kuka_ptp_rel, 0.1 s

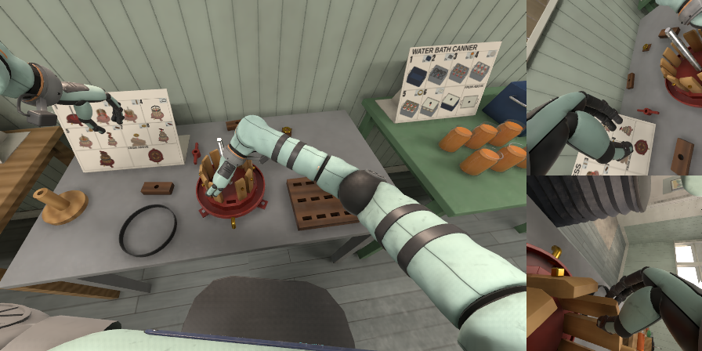R joints 69 4 -55 61 126 -89 -93, 409 178 167, 16 54 -83, -96 27 -1, 22, tips 12 22 104, 20 57 105, 5 57 105. L joints 22 106 -7 119 108 -66 30, 437 386 366, 7 19 -98, -93 37 0, 27, tips 13 -20 104, 20 -59 105, 5 -59 105. Torso joints 286. Base. Camera 112 8 645, 59 5 -81, 7 -100 0

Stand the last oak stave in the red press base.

R: GRIP(25.7)
L: GRIP(26.4)
